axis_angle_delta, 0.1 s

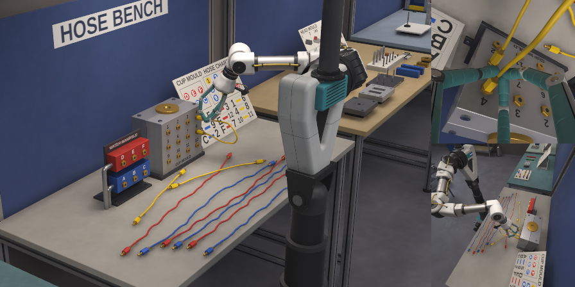R 659 -388 178, 41 14 -90, -8 99 12, 0, tips 0 -12 198, 1 1 199, -4 3 195. Base. Camera -832 1565 1159, 54 -74 -40, -80 -60 0

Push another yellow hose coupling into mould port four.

position: 1.7 0.3 0.3; rotation: 0.01 -0.96 0.26 0.6; gripper: 6.8; thumb: 0.0 4.0 -2.1; index: -5.0 -2.9 -3.9; middle: 4.0 -2.4 -2.7
